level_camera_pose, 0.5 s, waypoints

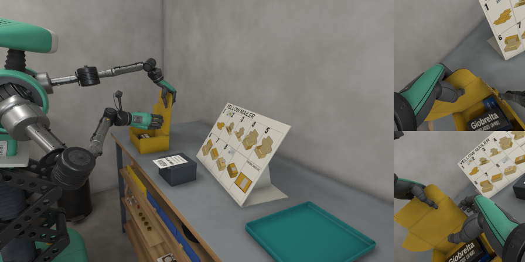R -208 268 1069, 23 26 94, 97 0 -24, 78, tips 15 0 125, 21 93 125, 4 93 125, -13 94 121, -28 94 107. L -143 224 1159, -8 100 -4, -90 -9 -42, 0, tips 15 -39 124, 21 -51 126, 4 -51 124, -12 -50 122, -28 -49 109. Base. Camera 1224, 1 29 96, 100 -4 0
R448567517523526594597500476078t500500500i500500500m500500500r500500500l500500500 L464556540492600496410491458000t500500500i500500500m500500500r500500500l500500500 B500500500

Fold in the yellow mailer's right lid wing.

R445567527530526592595500469077t500499500i500496501 L464556540492600496410491457000t505463479i497522489m501506497r500506497l501502499
